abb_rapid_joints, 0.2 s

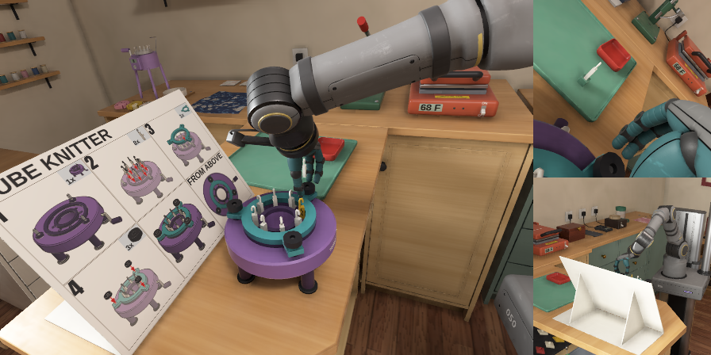R joints 21 29 20 80 -45 87 115, 493 -159 125, 0 0 -100, -32 -95 0, 36, tips 12 15 104, 18 64 105, 3 64 105. Torso joints 539. Base. Camera 439 299 425, 23 -82 -52, -97 -20 -11
MoveAbsJ [21.1,29.4,19.9,79.5,-45.1,86.9,114.6], vmax, fine, tool0;
g_MoveTo 36.3;
Set_thumb [12.4,15.4,104.1];
Set_index [17.7,64.1,105.1];
Set_middle [3.5,64.4,104.9];
Set_torso [539.1];
Set_base [0.0,0.0,0.0];

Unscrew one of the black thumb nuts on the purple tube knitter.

MoveAbsJ [21.1,29.6,19.8,80.1,-45.1,86.3,115.1], vmax, fine, tool0;
g_MoveTo 37.4;
Set_thumb [12.3,14.3,104.2];
Set_index [17.7,64.7,105.1];
Set_middle [3.5,64.5,104.8];
